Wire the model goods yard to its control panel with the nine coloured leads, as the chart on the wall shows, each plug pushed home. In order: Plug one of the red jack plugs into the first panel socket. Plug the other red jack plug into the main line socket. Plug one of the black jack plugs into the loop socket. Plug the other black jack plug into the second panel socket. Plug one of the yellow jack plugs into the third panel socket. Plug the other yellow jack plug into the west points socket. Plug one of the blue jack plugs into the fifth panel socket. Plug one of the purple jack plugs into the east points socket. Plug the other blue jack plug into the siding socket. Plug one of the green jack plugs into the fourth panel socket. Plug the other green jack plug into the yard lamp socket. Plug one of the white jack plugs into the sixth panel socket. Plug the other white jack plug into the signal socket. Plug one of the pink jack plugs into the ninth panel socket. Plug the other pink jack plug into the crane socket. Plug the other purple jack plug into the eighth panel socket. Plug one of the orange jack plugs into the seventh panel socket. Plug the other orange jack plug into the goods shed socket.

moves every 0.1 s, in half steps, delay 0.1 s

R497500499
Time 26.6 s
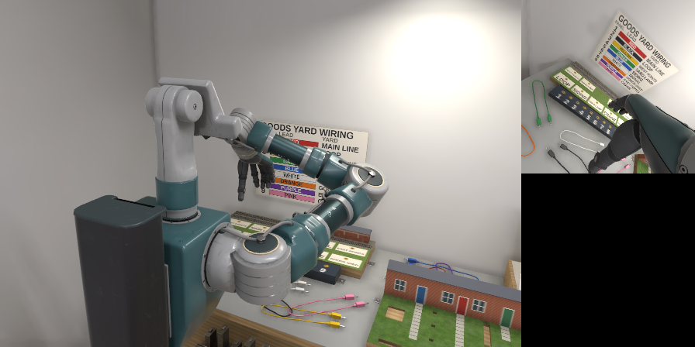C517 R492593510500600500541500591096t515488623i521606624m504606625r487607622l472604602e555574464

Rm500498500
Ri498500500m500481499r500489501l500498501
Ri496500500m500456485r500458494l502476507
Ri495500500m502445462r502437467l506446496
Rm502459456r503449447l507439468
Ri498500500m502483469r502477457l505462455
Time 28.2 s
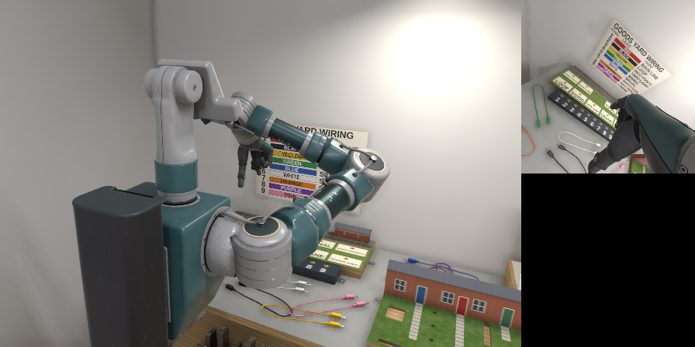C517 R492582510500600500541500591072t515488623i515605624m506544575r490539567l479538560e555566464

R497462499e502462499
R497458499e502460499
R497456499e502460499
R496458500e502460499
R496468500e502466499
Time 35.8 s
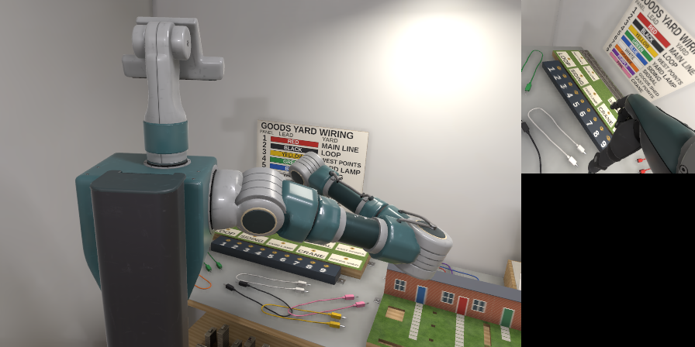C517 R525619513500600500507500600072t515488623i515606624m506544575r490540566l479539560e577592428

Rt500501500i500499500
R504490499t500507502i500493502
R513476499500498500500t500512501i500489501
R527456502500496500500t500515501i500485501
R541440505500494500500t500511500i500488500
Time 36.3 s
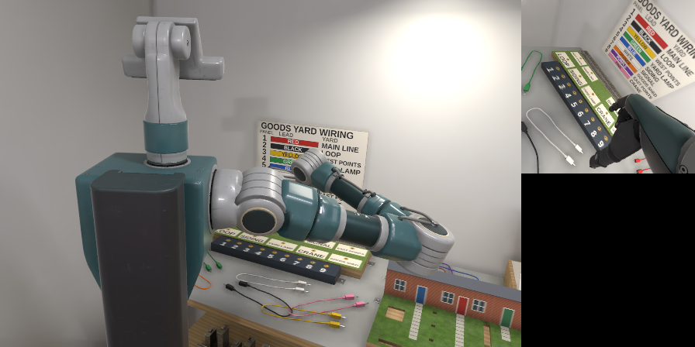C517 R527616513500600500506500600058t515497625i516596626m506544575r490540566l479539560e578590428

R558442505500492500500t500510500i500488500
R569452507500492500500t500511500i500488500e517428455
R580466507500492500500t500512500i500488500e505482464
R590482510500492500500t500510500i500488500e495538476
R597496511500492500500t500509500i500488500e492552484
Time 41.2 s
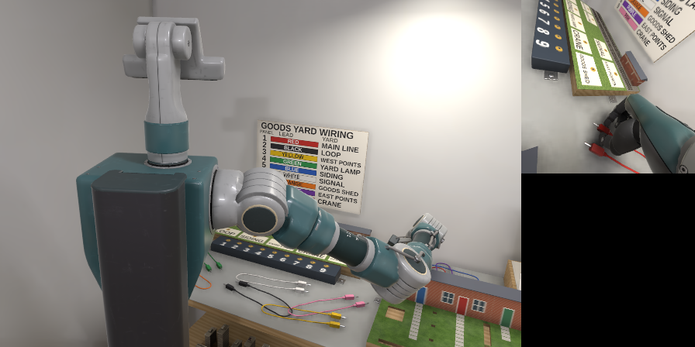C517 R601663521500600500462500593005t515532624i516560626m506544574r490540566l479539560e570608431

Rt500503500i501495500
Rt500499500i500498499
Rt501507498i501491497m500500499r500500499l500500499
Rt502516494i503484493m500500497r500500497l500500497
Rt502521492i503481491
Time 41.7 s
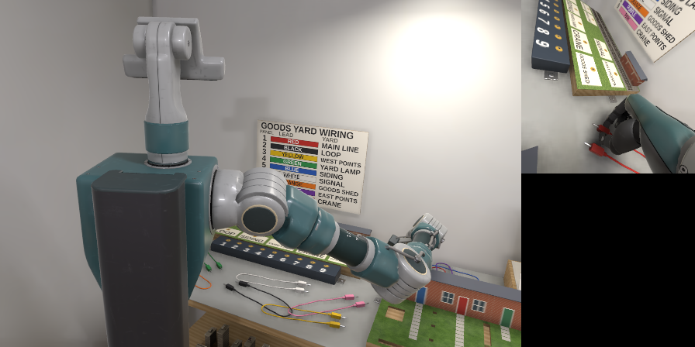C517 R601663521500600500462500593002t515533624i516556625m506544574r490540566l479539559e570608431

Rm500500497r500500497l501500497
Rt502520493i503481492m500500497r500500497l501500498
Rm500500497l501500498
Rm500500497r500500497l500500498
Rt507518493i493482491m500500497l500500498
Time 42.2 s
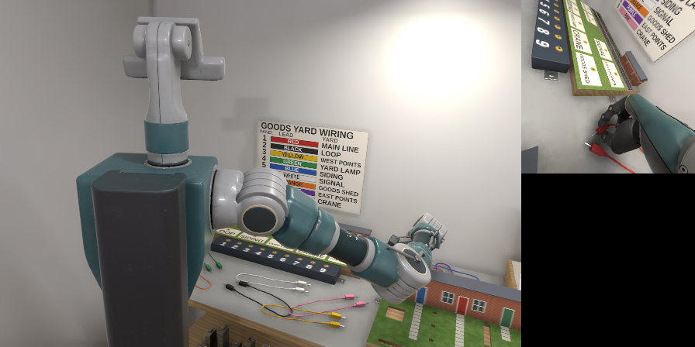C517 R601663521500600500462500593000t511538622i528551624m506544569r490540561l479539555e570608431

Rt507515495i491487494m500500497r500501497l500500498
R499492496t508513496m500500497l500501498
R499480496i501482492m500500497r500501498
R500456496500504500500t507515495l500501499
R506432493500508500500t504516495i503483493m500501498r499501499l500501499
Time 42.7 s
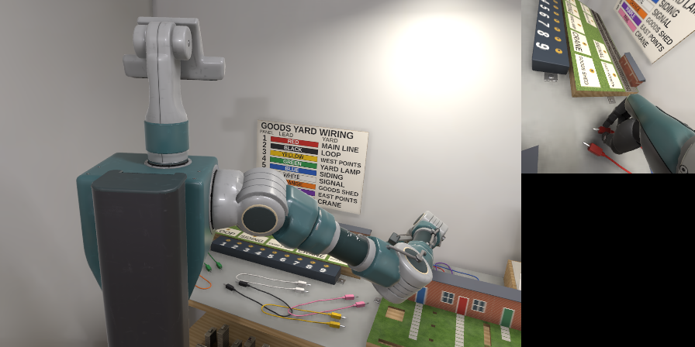C517 R601661521500600500463500593000t510535624i516555625m506544564r490540558l479540552e570607431

R515410494500516500500t503515495e525456482
R522396496500524500500t503515495r500501499l500501499
R526388496500530500500t503515495r500502499
R526386496500532500500
R526386496500532500500t503514495
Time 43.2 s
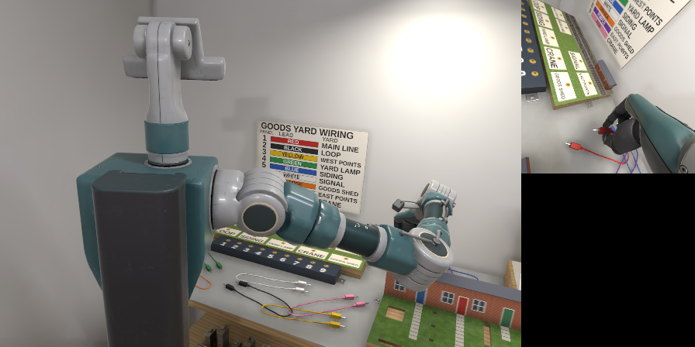C517 R607635520500600500482500598000t508535623i516555625m506545563r490542556l478542551e576596425

R526386496500534500500
R527384498500534500500t503514496i503485494
R529384497500534500500
R529386497500532500500t503515495
R528386493500532500500
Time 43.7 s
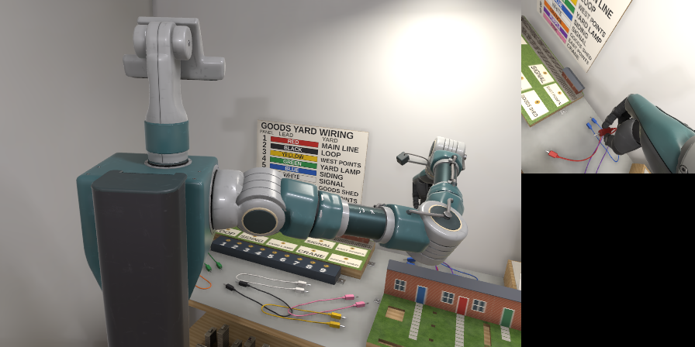C517 R615605520500600500513500599000t505535623i518553625m506545563r490543556l478542551e581581425

R528388493500532500500
R525390492499532498500t507513497i500488495
R524392495499530498500
R526392494499530498500
R524392495500532500500i503487494
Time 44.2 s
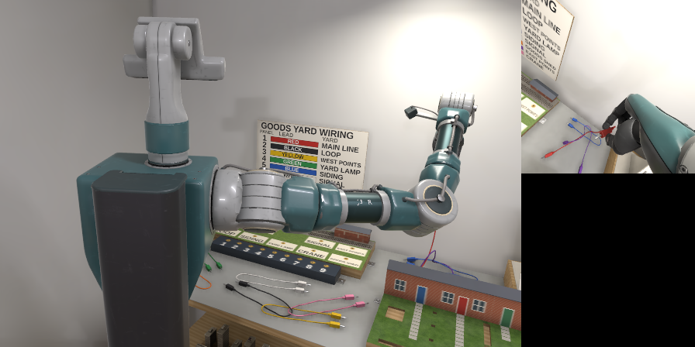C517 R623576519499600500541501591000t502536622i517552625m506545563r490543556l478542551e580574437

R521390494502532499500
R514390497501532497500
R506394498499530496500i500490496
R498410501499526498500t513514497i499488495
R494434500499518498500
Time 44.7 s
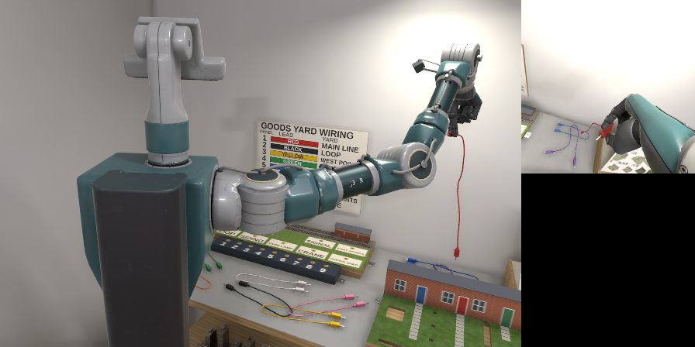C517 R628547519499600500566500575000t503537622i518552625m506545563r490543556l478542551e574557454

R495462498499510498500
hold
R497498499t507516495i503485494
hold
Rt505516495
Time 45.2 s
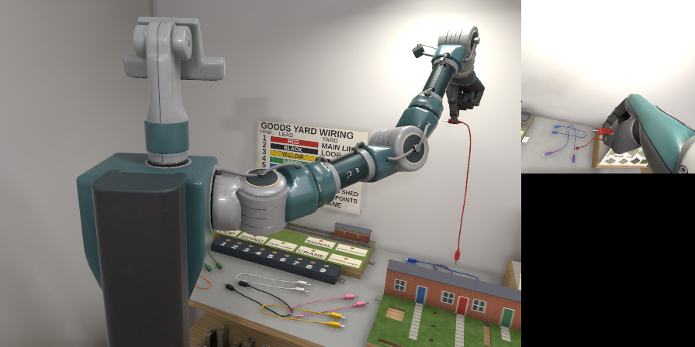C517 R628541519499600500571500570000t508534624i517553625m506545563r490543556l478542551e570549458

hold
Rt504515495
hold
hold
R496502495
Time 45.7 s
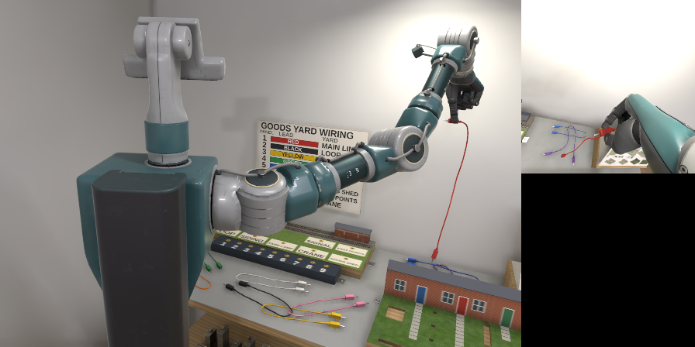C517 R628541519500600500571500571000t505536623i518552625m506545563r490543556l478542551e570549459

hold
hold
R495498498
Rt506513497
hold
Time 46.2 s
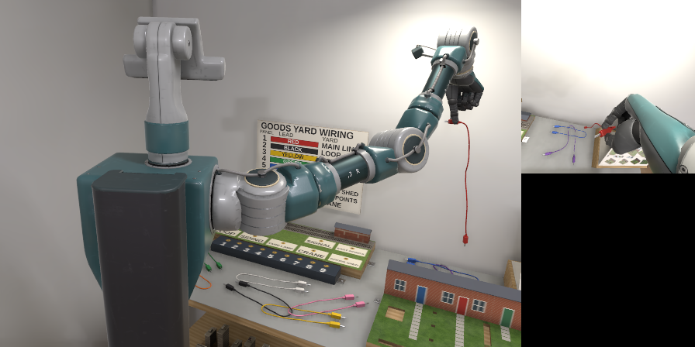C517 R628541519500600500571500571000t504536623i518552625m506545563r490543556l478542551e571549458

hold
hold
hold
hold
hold
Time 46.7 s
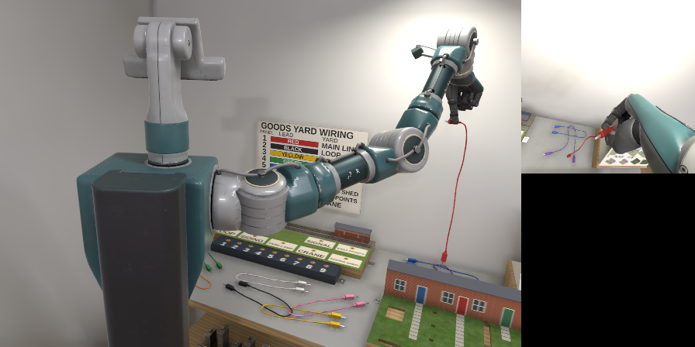C517 R628541519500600500571500571000t503536623i518551625m506545563r490543556l478542551e571549458

hold
R492498497500496500500
R485498495500492500500
R476498494499488498500
R468496495500482500500
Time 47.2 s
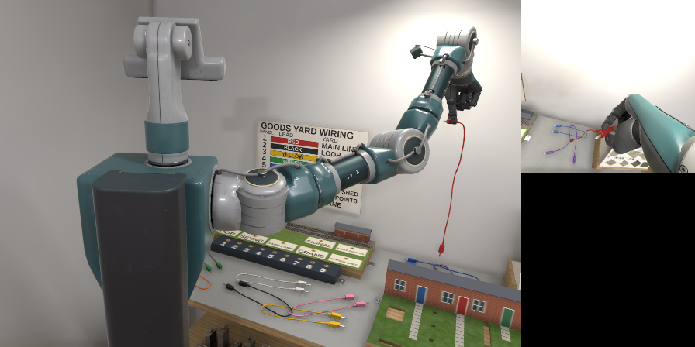C517 R626541519500600500568500573000t503536623i518551625m506545563r490543556l478542551e571550458

R458498497500478500500
R452498497500478500500t506513496
R442498495500478500500
R436498495501476502500
R428498496501476502500
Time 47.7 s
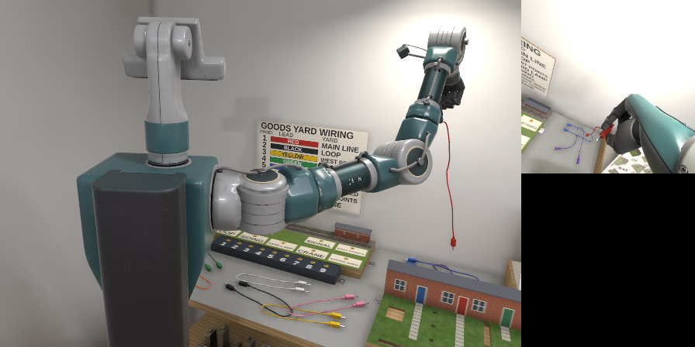C517 R614541518501600500552500585000t502537622i518550625m506545563r490543556l478542551e573555457

R418498498500476500500t515514497e505524491
R409498499500478500500e512512480
R405494499501478502500e513502473
R396494498501476502500e512498471
R389496496501476502500t510516496e510494477
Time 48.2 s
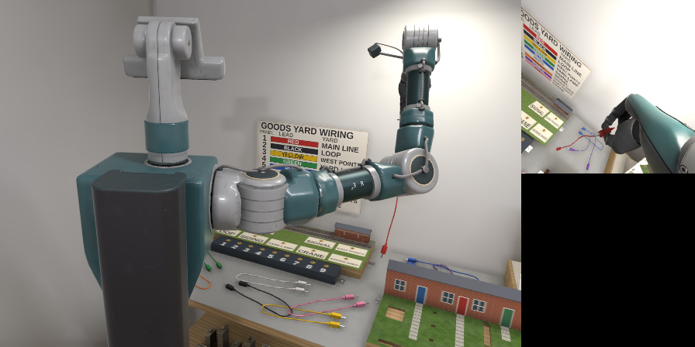C517 R592540518501600500533500594000t505535623i518552625m506545563r490543556l478542551e575560453

R385498498499476503500e509492473
R385500498499476503500e508484476
R385502496501478502500e505484481
R382500495501478502500t508516495e499488498
R385498496499476503500e495484509
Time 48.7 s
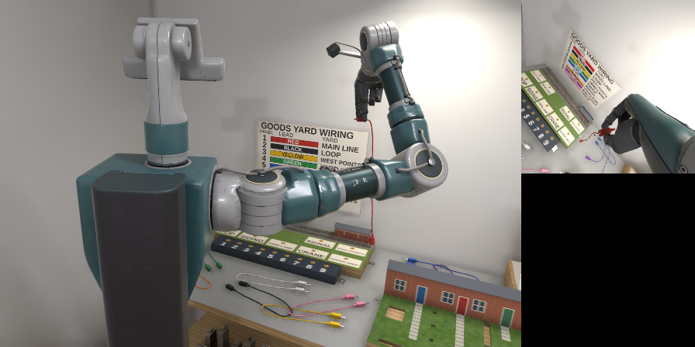C517 R562541518501600500512500599000t506535623i518552625m506545563r490543556l478542551e577557447

R386496500499476503500
R386496500501478502500e490488523
R386498500501476502500t507515496e488484524
R386498500501476502500e481480533
R384498500501476502500e474484544
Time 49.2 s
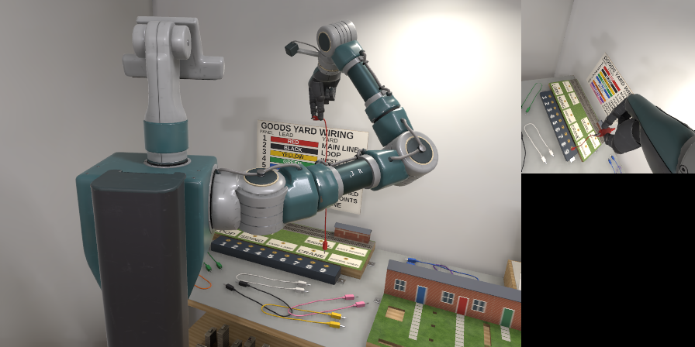C517 R532541518501600500490500599000t505536623i518552625m506545563r490543556l478542551e574552453

R383498499501478502500e472486548
R387498497501478502500e473476536
R393498495500476500500e474474532
R398498493500476500500
R406498496500478500500t506515496i501486494
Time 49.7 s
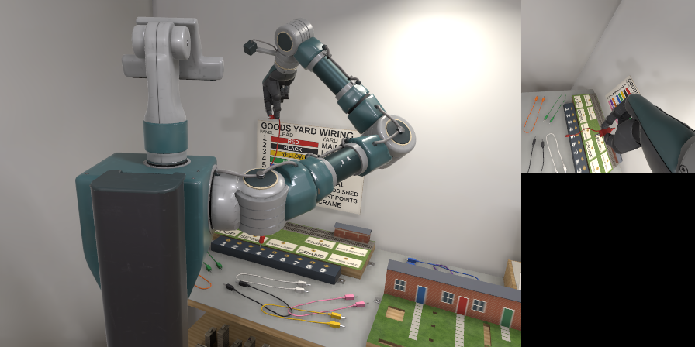C517 R502541518501600500469500595000t505536623i518552625m506545563r490543556l478542551e566546464

R414502500501478502500
R423514500501476502500
R431530499500476500500
R439558498500478500500
R448586499500478500500
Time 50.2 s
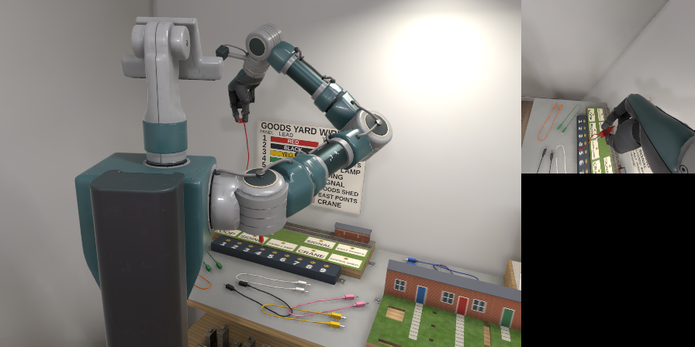C517 R482545518501600500449500586000t502536623i518551625m506545563r490543556l478542551e557545475

R456604498501476502500
R468608495501476502500
R489610489500478500500
R510610481500478500500
R536612471500478500500
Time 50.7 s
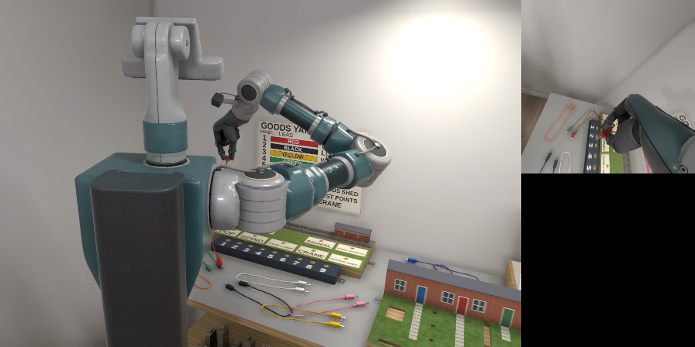C517 R474574517501600500432501574000t502537622i518551625m506545563r490543556l478542551e559561476

R556612463500476500500
R568610460501476502500
R568610460500478500500
R567612463500478500500
R567612463500476500500
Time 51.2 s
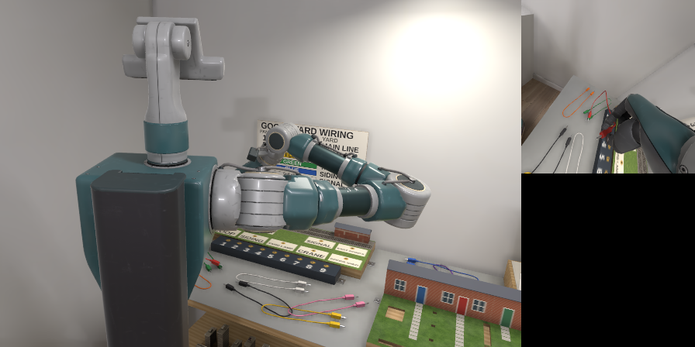C517 R491604508500600500418500557000t502537622i518551625m506545563r490543556l478542551e574576452

R568612460500476500500
R570612460500478500500
R570614464500478500500
R566614465499476498500
R560612468499478498500
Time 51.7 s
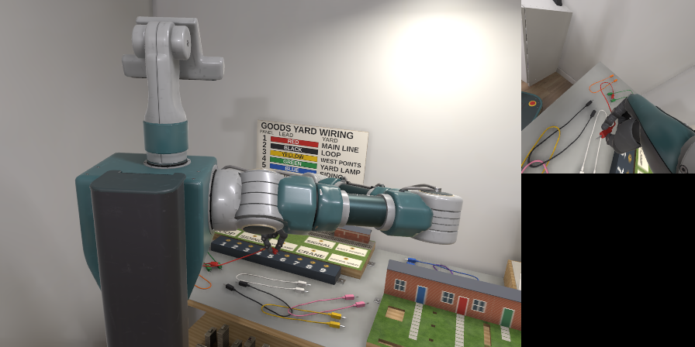C517 R510635498500600500408500539000t502537622i518551625m506545563r490543556l478542551e581574428

R555606470502482499500
R539586478502486499500
R521566487
R507544495500496500500
R499528498
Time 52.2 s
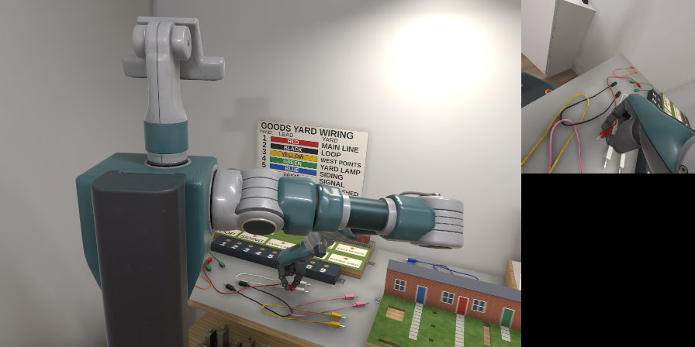C517 R521659492500600500404500527000t502537622i518550625m506545563r490543556l478542551e581576425

R497516499
R497510499
hold
hold
hold
hold
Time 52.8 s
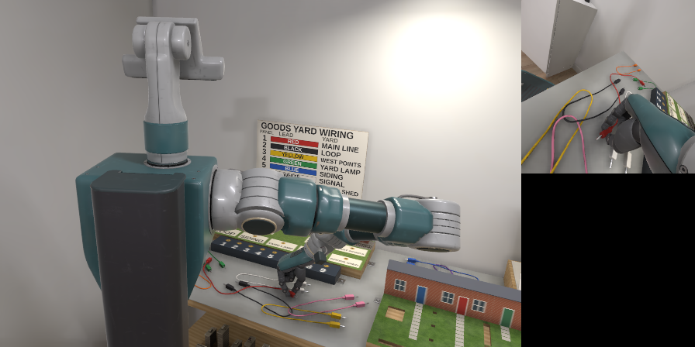C517 R521662493500600500404500526000t502537622i518550625m506545563r490543556l478542551e581578426

hold
R498498501
hold
hold
hold
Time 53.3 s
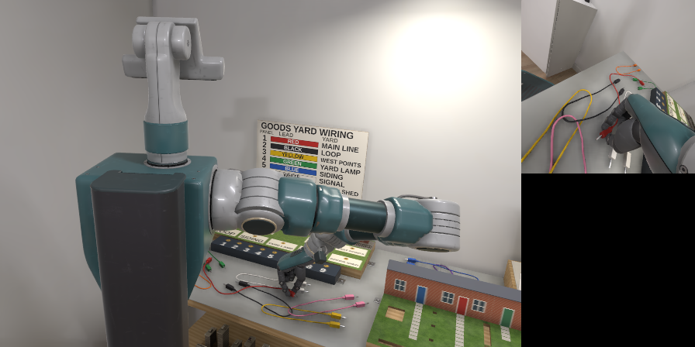C517 R521662493500600500404500526000t502537622i518550625m506545563r490543556l478542551e581578426

hold
Rt505509498i500492497
Rt501502499i500498499
Rt500499500i500501500
Rt501499500i501501500
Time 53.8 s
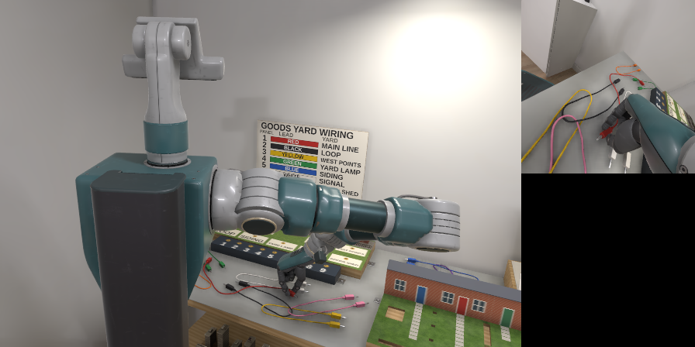C517 R521662493500600500404500526000t500536622i518551625m506545563r490543556l478542551e581578426

Rt501498500i500502500
Rt501498500i500502500
Rt505493501i499509500m500499503r500499502l500499501
Rt510491502i498514500m500499506r500497503l501497503
Rt510494502i498511501m500500505r500498506l500499504
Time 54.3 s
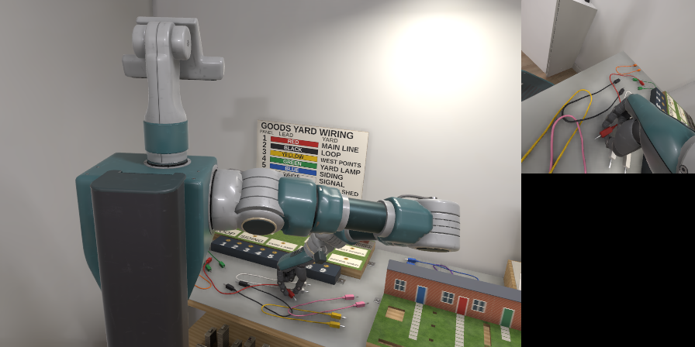C517 R521662493500600500404500526006t504530623i518558625m506544564r490542557l478541551e581578426

Rt508498501m500500502r500499504l500499503
R497496499497500499500t505501500i499501500m500498504l500501504
R499488503492500501500t503501500m500498504r500500502l501499504
R501482508484500504500m500499504r500500502l501499504e497502520
R503484514467500509500r500500502
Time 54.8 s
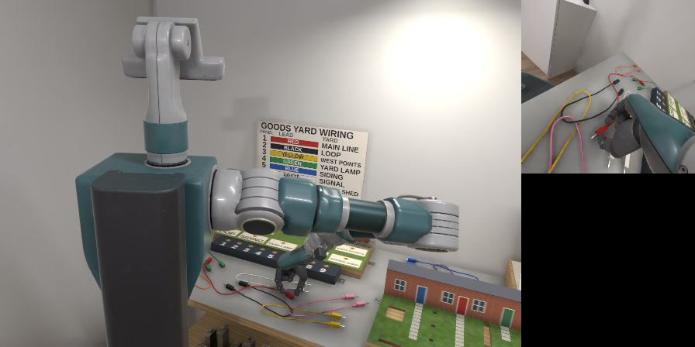C517 R521661493499600496404500526013t514527624i516566625m506542571r490540563l479539558e581579427

R503488518453500512500m500501502r500500502
R501492519448500514500r500500502
R501494519448500514500m500501502r500500502
R503496518446500515500
R502498516449500513500
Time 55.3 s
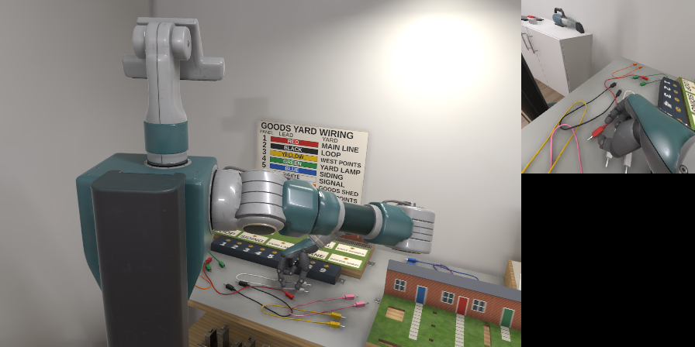C517 R522658497487588454404500526013t514527624i516566625m506543574r490540566l479539560e576588441

R501498513459500510500
R498498507472500507500
R498498501486498503500
hold
hold
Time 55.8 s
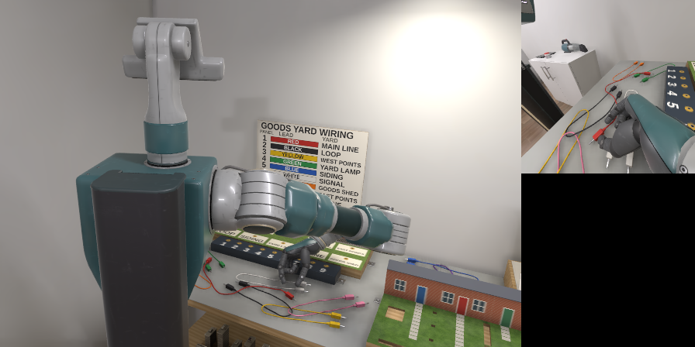C517 R522657499481571432403500526013t514527624i515566625m506544574r490540566l479539560e569595453

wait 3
R499500498
R499502498
hold
hold
R495494498500494500500
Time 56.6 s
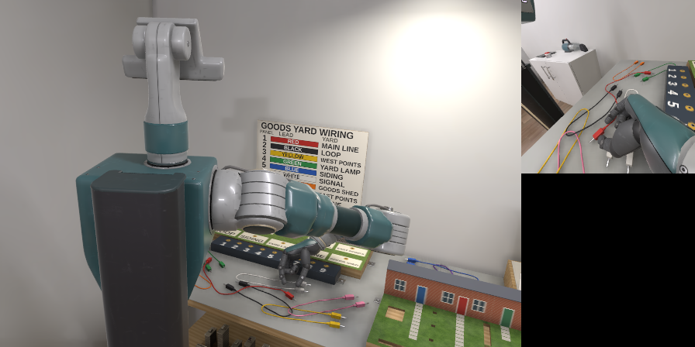C517 R522657499482571432403500526013t514527624i515566625m506544574r490540566l479539560e568595454

R491488499500484500500
R485480500500470500500
R481476501500458500500
R479478502499450498500e464500555
R479482502499446498500e460498557
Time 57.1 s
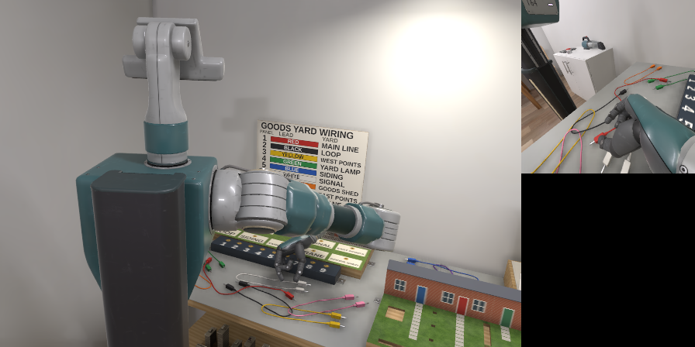C517 R520653499499571429400500501013t514527624i515566625m506544574r490540566l479539560e565596460

R478486500500444500500e459498555
R478488498500444500500e460492552
R480490499500446500500e462480551
R480492499500446500500e462472551
R481498497500452500500e466474544
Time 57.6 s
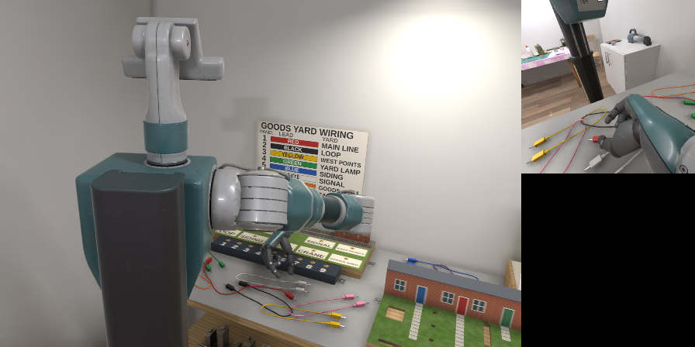C517 R516650500534571438412500452013t514527624i515566625m506544574r490540566l479539560e555594474

R483504496500462500500e469480536
R488510496500476500500e477488524
R491510499500488500500e484494515
R495506498
hold
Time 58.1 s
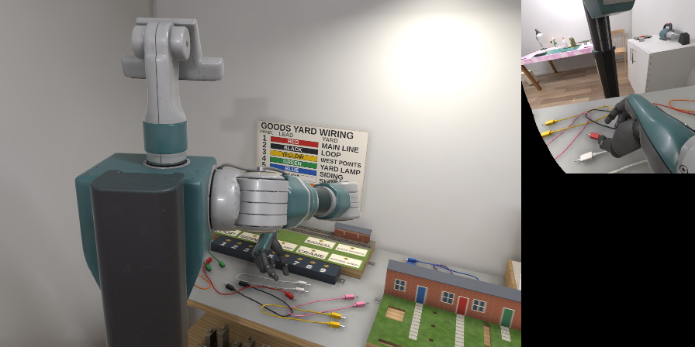C517 R514652500549571448427500431013t514527624i515566625m506544574r490540566l479539560e548589482

hold
hold
R503508492
R511518485502504499500e509496494
R521528477502506499500e515492490
R526534473500506500500e515502488
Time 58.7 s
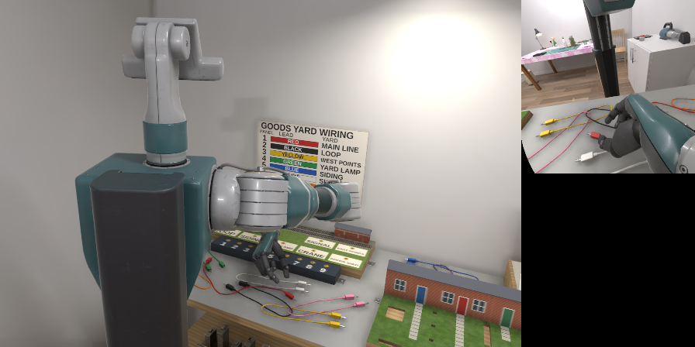C517 R515654498548571448427500432013t514527624i515566625m506544574r490540566l479539560e549589482

R521536477500506500500e510512487
R514532486
R505522491
R499512496
hold
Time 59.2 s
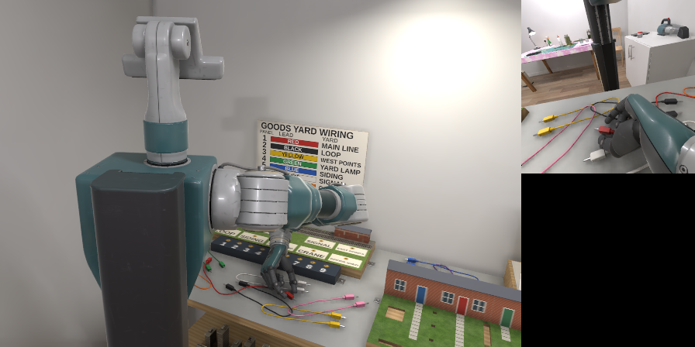C517 R520663494546571446424500435013t514527624i515566625m506544574r490540566l479539560e551590479

hold
hold
R499502498t501505500i500496500
hold
Ri500496500
Rt499504500i500496500
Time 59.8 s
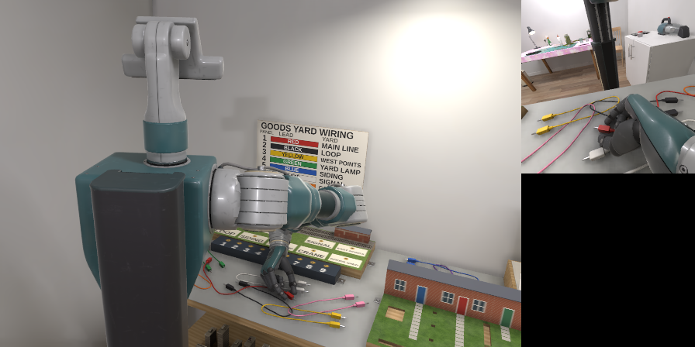C517 R520664494546571446424500435009t516530624i516564625m506544574r490540566l479539560e551591479

Rt499504500i500496500
Rt499504500i500496500
Rt499505500i500495500
Rt499505500i501495500
Rt499506498i501495498m500500499
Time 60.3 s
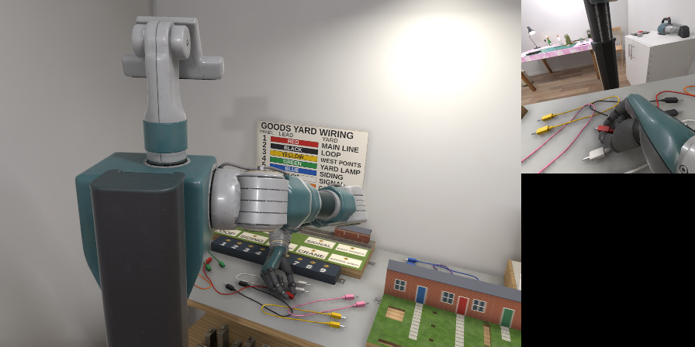C517 R520664494546571447424500435002t516534625i516559626m506544574r490540566l479539560e551591479

Rt500514495i502488495m500500497r500500497l500501498
Rt501521491i503481491l501500497
Rt501516494i503485494m500500497r500500497l501500497
Rt500510497i502490497m500500497r500500497l501500497
Rm500500497r500500497
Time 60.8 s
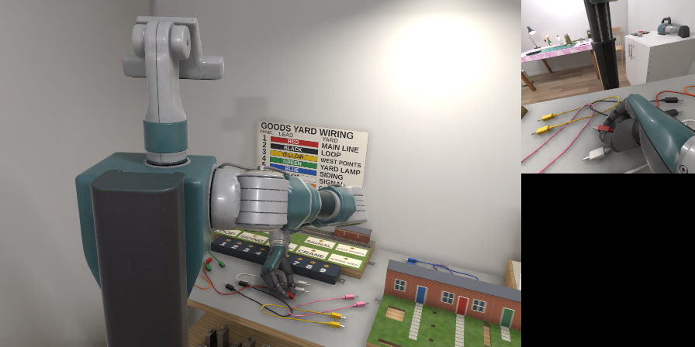C517 R520664494546571447424500435000t516536624i516557625m506544572r490540563l479539557e551591479

Rm500500497r500500497l500500498
Rm500500497r500500497l500500498
R497498499t500512496i501488496m500500497l500500498
R497490499t500513496i501487495m500500497r500501498l500501498
R496476500503500501500i502487495m500500497r500501498
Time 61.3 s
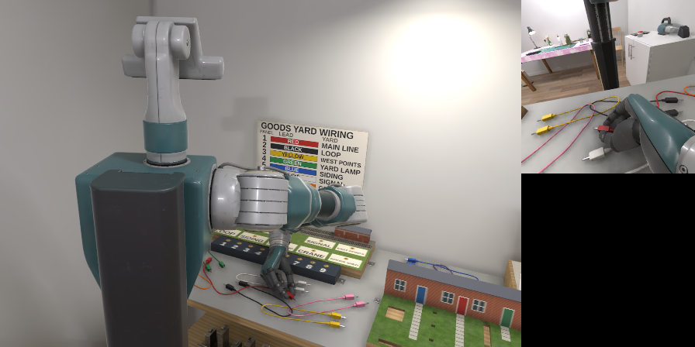C517 R520664494546571446424500435000t516536624i516558626m507544566r490540559l479539553e551591479

R491456506507500506500m500500497l500501499
R486436514514500514500m500501498r499501499l500501499
R482418524523500521500e533454485
R476408533532500526500t501515495i502486495r499501499l500501499e536446482
R471412541535500529500t502518494i503483494r500502499
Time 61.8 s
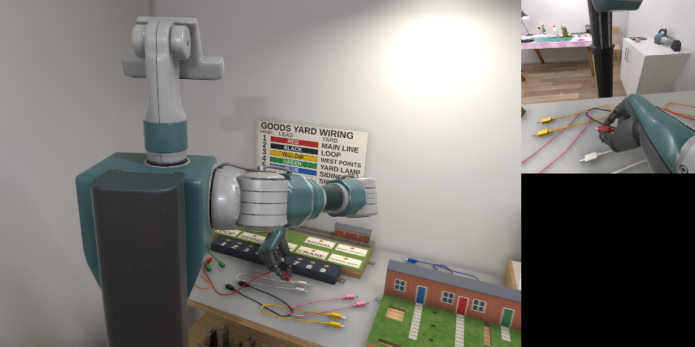C517 R517649499537582457424500435001t515535624i516557625m507545563r490541557l478541551e556584476

R465424548536500531500t502521492i503481492
R459444559536500531500t502518493i503482493
R452464568536498531500t501513495i502487495m500500499
R448484576536498531500t501514495i503486495
R445494580536500531500e483506517
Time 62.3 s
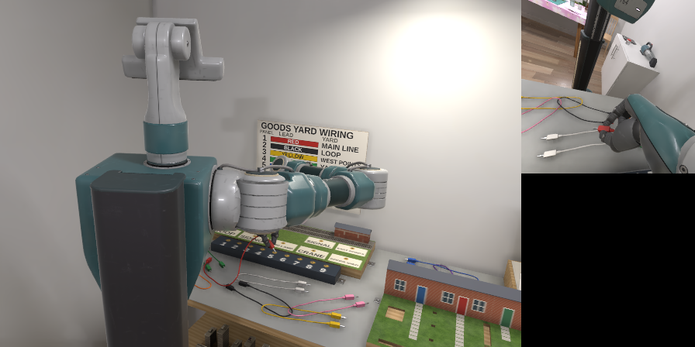C517 R505634516511599488425500434001t516536624i516557626m507545563r490543556l478542551e560576474

R442496583537500533500e481508518
R438496582538500532500t502518494i502483493e478518520
R440500582538500532500t502520492i502480491e477524518
R443504580538498532500t503523491i503478490e476526516
R446506581538498532500t503525489i505476488m500500501e472530517
